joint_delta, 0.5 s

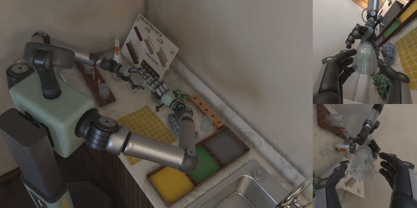R joints 61 68 -85 100 7 50 61, 551 -152 1142, 17 98 5, -17 -2 99, 83, tips 0 -54 145, 23 44 147, 0 46 147, -23 45 147. L joints 78 41 -103 103 9 19 99, 555 -89 1140, 15 -99 -8, -43 1 -90, 54, tips 0 37 145, 23 -28 147, 0 -34 147, -23 -24 146. Torso joints 815. Base. Camera -400 -730 2320, 56 32 -76, 57 -82 8

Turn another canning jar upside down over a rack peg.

R499504501497501506501498t500504500i500505499m500502500r500503500 L500500500500500500500485t500487498i500507499m500507499r500507498 B500500500
